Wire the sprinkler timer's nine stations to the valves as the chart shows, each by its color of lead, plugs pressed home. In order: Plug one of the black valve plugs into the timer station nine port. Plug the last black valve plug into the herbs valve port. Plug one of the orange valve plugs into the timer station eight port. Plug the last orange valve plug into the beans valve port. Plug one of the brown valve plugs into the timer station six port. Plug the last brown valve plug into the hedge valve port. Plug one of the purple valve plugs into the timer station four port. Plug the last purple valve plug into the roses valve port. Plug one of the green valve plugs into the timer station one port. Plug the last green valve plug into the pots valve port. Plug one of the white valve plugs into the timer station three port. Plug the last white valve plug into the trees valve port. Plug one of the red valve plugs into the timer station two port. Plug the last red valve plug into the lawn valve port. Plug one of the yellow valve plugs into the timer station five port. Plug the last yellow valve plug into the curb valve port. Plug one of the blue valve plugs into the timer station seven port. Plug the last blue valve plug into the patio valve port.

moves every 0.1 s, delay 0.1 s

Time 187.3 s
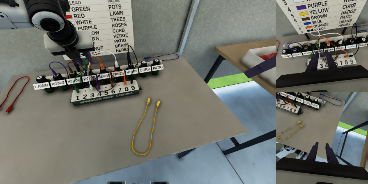C549 R592559321485594532590500543032e637528241 L443575358488584553597499523031e387511279 E500550

L440501483491499499500e472512466
L440501484491500499500e477511468
L439501483491500499497
L439501482491500499500
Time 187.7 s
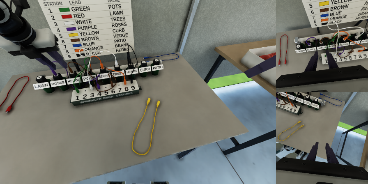C549 R592559321485594532590500543032e637528241 L413575349491591540597499523035e374516263 E500550

L439502481491500498500
L440503481491500498500
L442504483491500499500
L443507484492500499500
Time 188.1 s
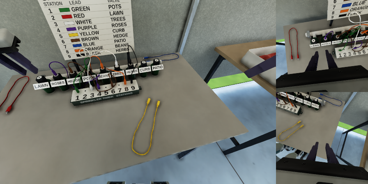C549 R592559321485594532590500543032e637528241 L386576341495596528597499523032e368523252 E500550

L444512484492499499500e498502495
L445519484491499500500
L448525485491500500500
L452533485492500499500
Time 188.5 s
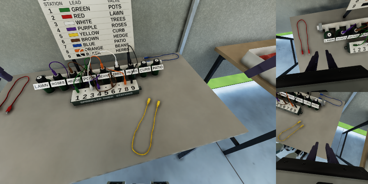C549 R592559321485594532590500543032e637528242 L362581334498599515597499523032e367524250 E500550

L457537487493500499500
L465539490493500500500
L475538493495500500500
L484536496
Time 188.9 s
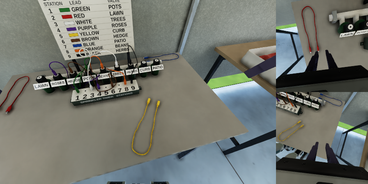C549 R592559321485594532590500543032e637528242 L343597327500600503597499523032e369528255 E500550

L491531499499500501500e504505508
L496524501
L499515501
L500509500
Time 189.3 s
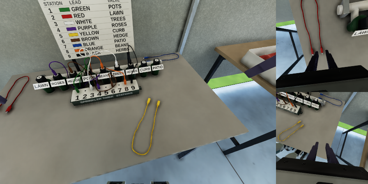C549 R592559321485594532590500543032e637528242 L338610326500600501597500523032e370530260 E500550

hold
hold
hold
hold
L500506500500500500497
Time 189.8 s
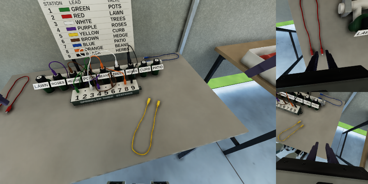C549 R592559321485594532590500543032e637527242 L338612327500600501597500523032e370531260 E500550

L500512500500500500493
L500515500
L500516499
L500515499
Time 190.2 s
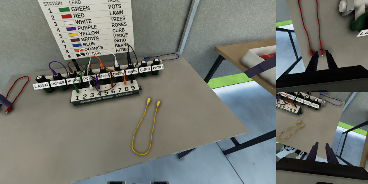C549 R592559321485594532590500543032e637527242 L338617326500600501597500523032e371533261 E500550

L500513500
L500510500
L500507500
hold
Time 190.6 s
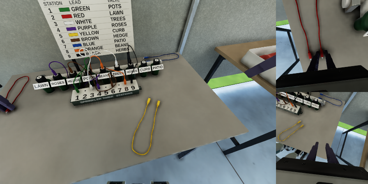C549 R592559321485594532590500543032e637527242 L338623326500600501597500523025e371535262 E500550

L500501500
L500500500500500500475
hold
hold
hold
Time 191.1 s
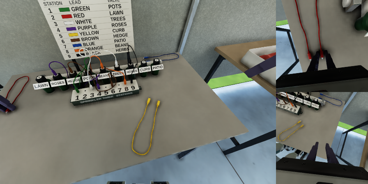C549 R592559321485594532590500543032e637528242 L338623326500600501597500523015e371535262 E500550

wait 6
L500501500
hold
hold
L500496500
L500489500
L502476500
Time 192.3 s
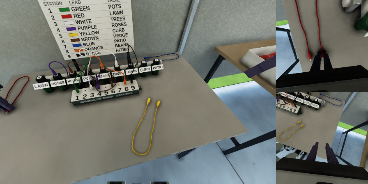C549 R592559321485594532590500543032e637528242 L338623326500600501597500523012e371535262 E500550

L506467499500498500500
L520469495500495500500
L535479492500492500500
L549490489499489499500e492496476
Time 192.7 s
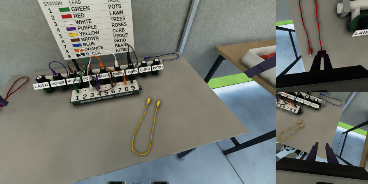C549 R592559321485594531590500543032e637527242 L342611325500600501596500526012e368531255 E500550

L558499487499486499500e494498479
L561503487500486499500
L561504486500486498500
L562503486499485498500
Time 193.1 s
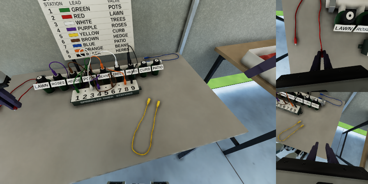C549 R592559321485594531590500543032e637528241 L366609320498600501590501544012e365531246 E500550

L563503486499485499500
L564502485499486499500
L563502484499486498500e504493512
L563502484500485498500
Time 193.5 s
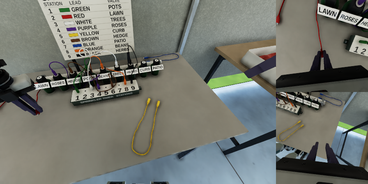C549 R592559321485594531590500543032e637528241 L393610314498600501578501563012e365531246 E500550

L563502485500485499500
L563503484499485499500
L563502484499486499500
L564501484499486499500e522487542
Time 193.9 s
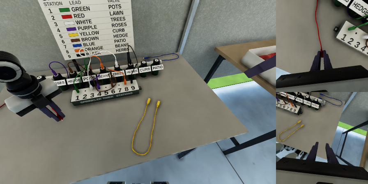C549 R592559321485594531590500543032e637528242 L420610307498600501561500579012e369527256 E500550

L564501486500485498500e530488546
L563504486500485498500e534490546
L560508485499487498500
L549514488499489499500
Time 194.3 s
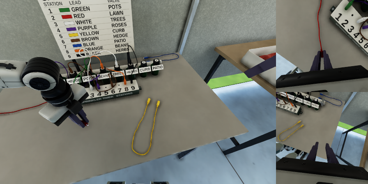C549 R592559321486594532590500543032e637528242 L448611300499600501543500590012e381522276 E500550

L535520492500492499500
L519524496
L506523498500499499500
L501515500
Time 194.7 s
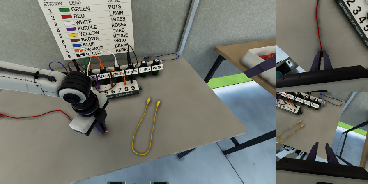C549 R592559321485594531590500543032e637528242 L463619296499600501532500595012e394525289 E500550

L500508501500500500517
hold
hold
hold
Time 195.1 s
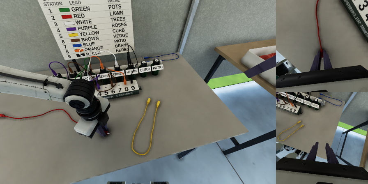C549 R592559321485594532590500543032e637528241 L464623296499600500531500595012e395528290 E500550

hold
hold
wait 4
L500499500499500497500
L499497500498499494500
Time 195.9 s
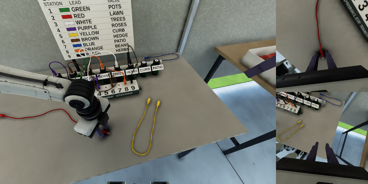C549 R592559321485594532590500543032e637528241 L464623296499600500531500595029e395528289 E500550

L498494500496499489500
L497491500495500484504
L495489501493500479500
L494487502492499476503
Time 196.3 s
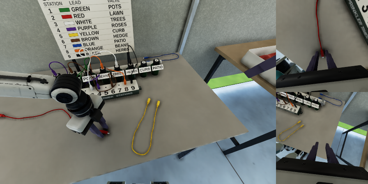C549 R592559321485594532590500543032e637528241 L463621296512599496531500595029e384530280 E500550

L493488503492499475500
L492490503492499476500
L492492503494499478500
L493494503495500481500
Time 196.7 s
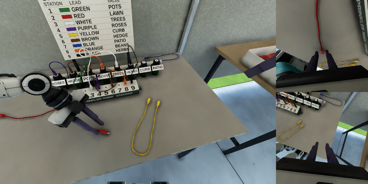C549 R592559321485594532590500543032e637528241 L460616298550585484529501596032e371536263 E500550

L494497502496500487500
L496500501498500492500
hold
L500500499
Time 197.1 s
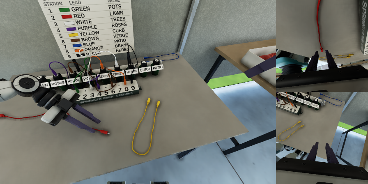C549 R592559321485594532590500543032e637528241 L457614299567572480529500596032e369539257 E500550

hold
hold
L505506498500500500497e502498505
L511512496500499500504
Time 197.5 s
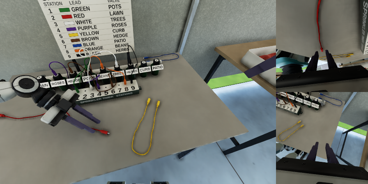C549 R592559321485594532590500543032e637528241 L457614298567571480529500596032e369540257 E500550

L513514495
L513514495
L511512497
L507509498
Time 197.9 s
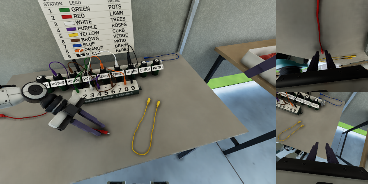C549 R592559321485594532590500543032e637528241 L461619297567571480528500596026e370541260 E500550

L503504499
L502502499500500500474
hold
hold
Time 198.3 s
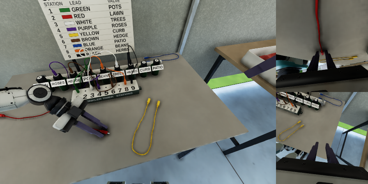C549 R592559321485594532590500543032e637528242 L464622296567571480528500596026e371541262 E500550

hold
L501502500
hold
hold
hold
